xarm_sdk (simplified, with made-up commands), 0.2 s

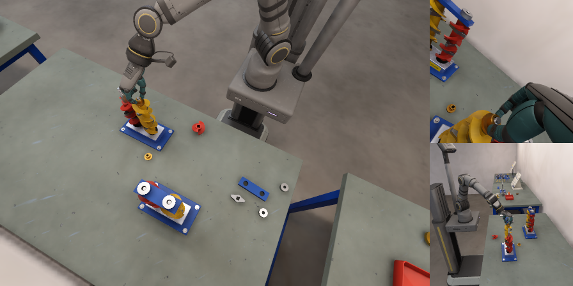R 459 -295 1005, 1 -1 -100, 96 -26 1, 5, tips 13 27 104, 13 53 105, 5 38 52. Base. Camera 707 47 1502, -41 -12 -90, -44 90 8
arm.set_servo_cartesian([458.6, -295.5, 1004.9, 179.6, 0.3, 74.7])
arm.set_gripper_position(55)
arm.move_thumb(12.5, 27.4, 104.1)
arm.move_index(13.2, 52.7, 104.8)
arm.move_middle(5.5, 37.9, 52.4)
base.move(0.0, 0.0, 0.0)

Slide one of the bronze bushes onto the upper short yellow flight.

arm.set_servo_cartesian([458.3, -295.4, 999.5, 179.6, 0.2, 74.7])
arm.set_gripper_position(0)
arm.move_thumb(13.9, 38.3, 100.7)
arm.move_index(14.8, 42.2, 101.2)
arm.move_middle(5.5, 37.9, 52.3)
base.move(0.0, 0.2, 0.0)
